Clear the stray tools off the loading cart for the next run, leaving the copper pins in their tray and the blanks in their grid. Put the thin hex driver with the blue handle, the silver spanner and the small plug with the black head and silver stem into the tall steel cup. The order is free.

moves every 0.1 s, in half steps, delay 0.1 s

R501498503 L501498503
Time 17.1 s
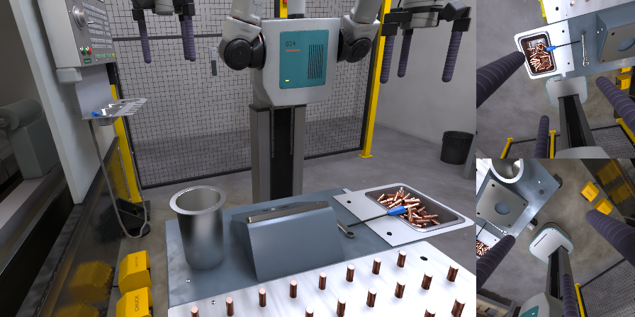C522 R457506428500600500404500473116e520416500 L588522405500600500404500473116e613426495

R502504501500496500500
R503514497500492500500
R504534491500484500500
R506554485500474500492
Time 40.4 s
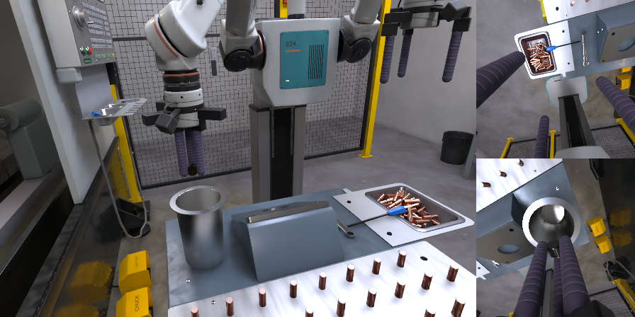C522 R471560375499600501419500441022e506440448 L588522405500600500404500473116e613426495

R503522497498510499500
R501508503
R501500503
hold
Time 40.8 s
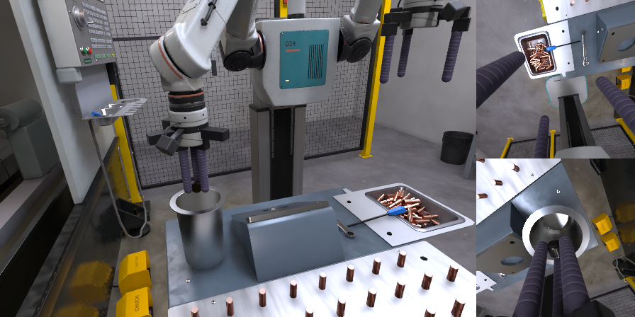C522 R472566373500600500415500448022e507443444 L588522405500600500404500473116e613426496

hold
R501508503
R501522503
R499542502
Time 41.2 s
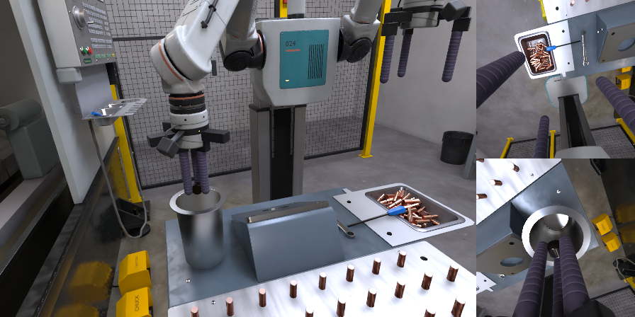C522 R472568373500600500415500448022e507444444 L588522405500600500404500473116e613426495

R500560500
R502572501e498548465
R499574502
R501562503
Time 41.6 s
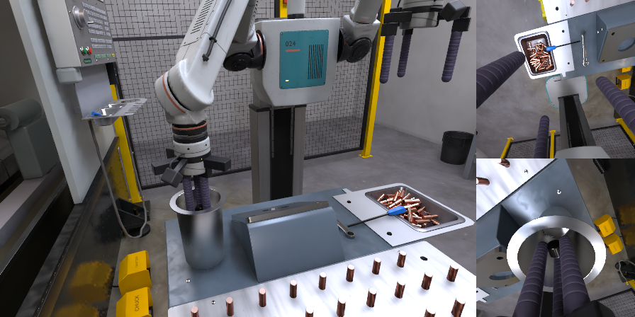C522 R472583373500600501415500448022e505451438 L588522405500600500404500473116e613426495

R501544503
R501526503
R501512503500500500514
R501504503500500500507
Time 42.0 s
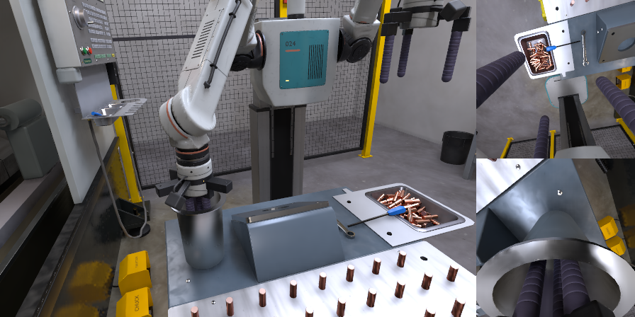C522 R472592373500600500415500448022e504457434 L588522405500600500404500473116e613426496

hold
hold
hold
R501496503
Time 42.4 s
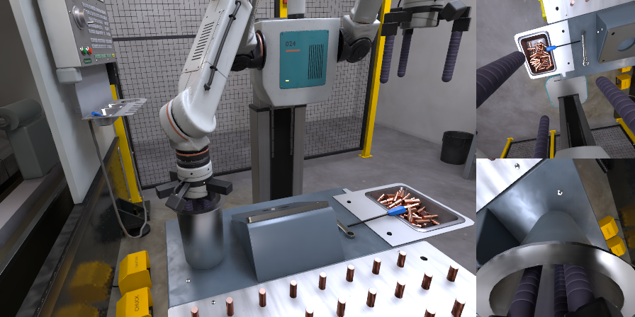C522 R472593373500600500415500448029e504458434 L588522405500600500404500473116e613426496

hold
hold
hold
R501486503 L511498506
R501470503 L521496512
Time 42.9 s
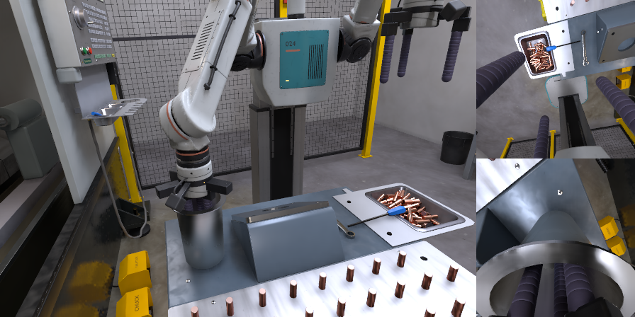C522 R472593373500600500415500448029e504458434 L588522405500600500404500473116e613426495

R501448503 L538494519
R503428503e515470523 L552492526
R507412503 L565490531
R518406504499502502500 L575490534
